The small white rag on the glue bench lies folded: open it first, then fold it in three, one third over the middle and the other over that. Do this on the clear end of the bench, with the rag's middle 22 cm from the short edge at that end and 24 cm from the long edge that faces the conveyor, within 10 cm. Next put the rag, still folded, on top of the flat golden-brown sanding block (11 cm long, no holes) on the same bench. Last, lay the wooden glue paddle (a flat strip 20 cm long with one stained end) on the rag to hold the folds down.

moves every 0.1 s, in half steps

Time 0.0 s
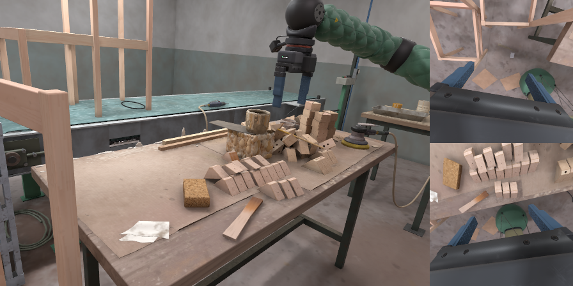C518 R553534433500600500572500570110e659494500 L440551294500600500571500570110e514537200

R503498500500500500495 L503496500
R492504491500496500500
R472516478500492500485 L503498500
R450530460500486500500
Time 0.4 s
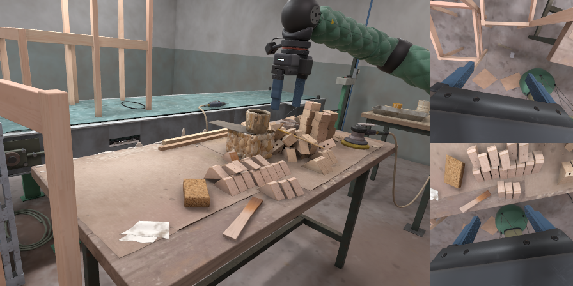C518 R548536430500600500569500573095e655495499 L440551294500600500571500570110e515537200

R429542444500480500490
R420548439500478500500e403528461
R419550435500476503490e401528454
R419548435500476503500e405530453
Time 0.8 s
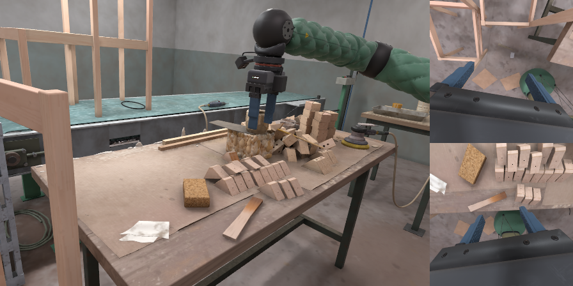C518 R533545419501600500557500582075e636499491 L440551294500600500571500570110e515537200

R417548434499474502491 L504494501
R416548436499476502500
R417550437500476503490
R417550437500476503500
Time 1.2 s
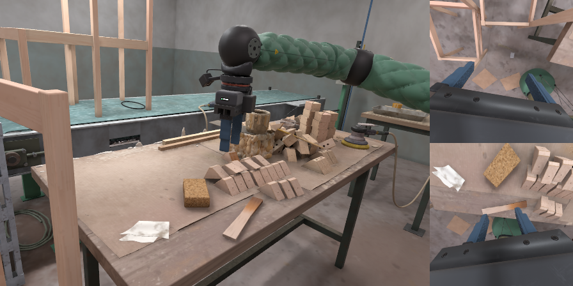C518 R512558404500600500539500592056e616506480 L440551294500600500571500570110e515537200

R419550435502476501490
R419548438502476501500
R417548434500476503490e418538420
R416548436499476502500e422538415
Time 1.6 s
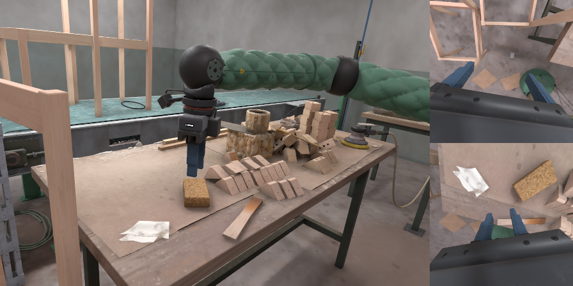C518 R494569391501600500523500597036e599513465 L440551294500600500571500570110e515537200

R416548436500476503491
R417548437500476503500
R419548438500476503495
R430540447500480503500
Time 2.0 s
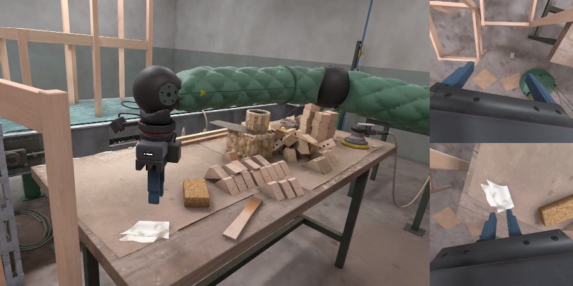C518 R475580378501600500505500600022e585520447 L440551294500600500571500570110e515537200

R447532458500484503500
R470514476500490503500
R489504491
hold
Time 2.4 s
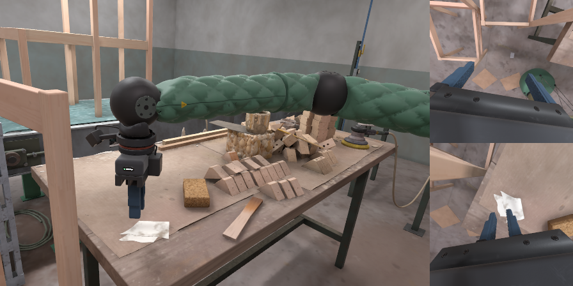C518 R469583373500600500499500600022e579523437 L440551294500600500571500570110e514537200

hold
hold
hold
L503496500
R504494501
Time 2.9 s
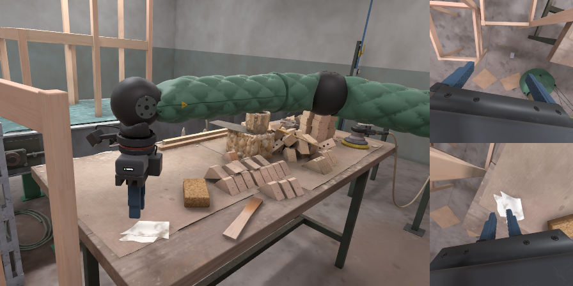C518 R469583373500600500499500600022e579523438 L440551294500600500571500570110e515537200

R504494501
hold
hold
R502524497
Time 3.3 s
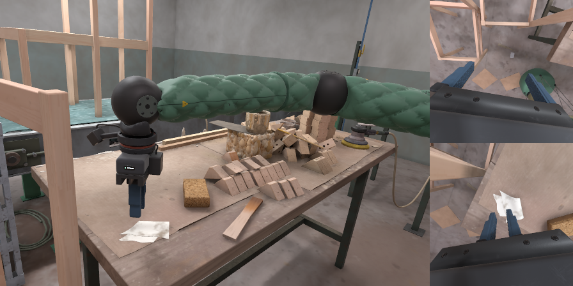C518 R470583374500600500499500600022e579523438 L440551294500600500571500570110e515537200

R502550491501498498500
R502560491
R501552493503498500500
R502540497
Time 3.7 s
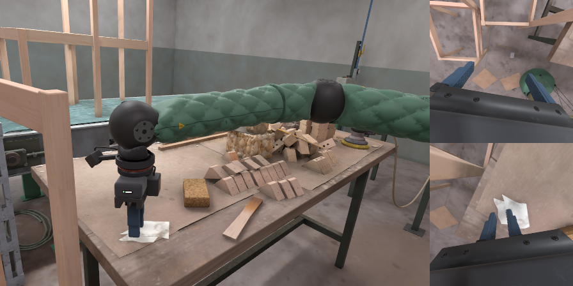C518 R469595372501600501498499600022e578529436 L440551294500600500571500570110e515537200

R504530498
R503514500
hold
R503508500 L502500501
